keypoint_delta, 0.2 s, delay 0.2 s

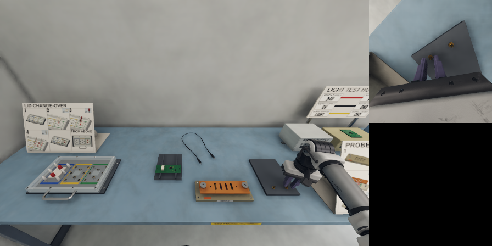R 475 565 328, 1 100 0, -94 1 35, 18. Base. Camera 609, 0 57 82, 100 0 0

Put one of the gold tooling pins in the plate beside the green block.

R500514500
